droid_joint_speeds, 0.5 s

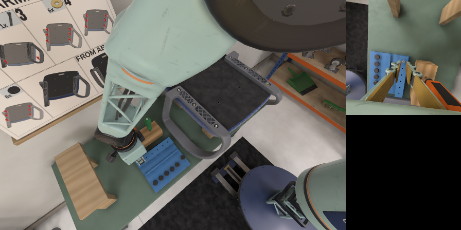R joints 52 62 91 -1 28 129, 545 -669 91, -2 1 -100, -1 -100 -1, 20. Torso joints 155. Base. Camera 544 -409 841, -31 -39 -87, -78 63 -1

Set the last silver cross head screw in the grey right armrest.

[-0.01, 0.04, -0.02, 0.00, -0.01, 0.01, 0.89, 0.000, 0.000, 0.000, 0.000]
